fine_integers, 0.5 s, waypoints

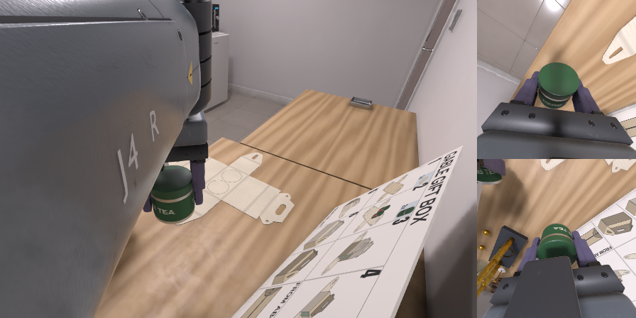R 271 -60 212, 0 0 -100, 72 -69 0, 58. L 285 145 88, -9 -8 -99, 44 -90 4, 60. Base. Camera 95 -259 451, 73 40 -56, 52 -85 6
27110,-6001,21192,-28918,-12274,49,5837,28451,14495,8771,29977,6840,-1677,6001,0,0,0

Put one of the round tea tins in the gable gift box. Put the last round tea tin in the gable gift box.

27102,-6028,21221,-28942,-12251,60,5334,31181,13136,12355,30690,96,3911,5002,0,0,0
